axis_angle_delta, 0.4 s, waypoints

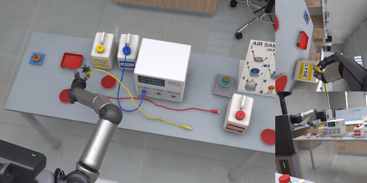R 650 -136 1007, 49 -47 -73, 84 49 24, 10, tips 14 29 104, 18 52 105, 4 51 105, -11 45 102. Base. Camera -174 -448 2538, 42 4 -91, -3 -100 -6

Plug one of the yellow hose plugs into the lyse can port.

position: 6.3 -2.6 4.4; rotation: -0.80 -0.31 0.50 28.8; gripper: 0.0; thumb: 0.0 1.4 -0.5; index: -0.1 -1.0 -0.3; middle: 0.0 -0.3 -0.2; ring: 0.0 -0.1 0.0
base: 0.0 0.0 0.0
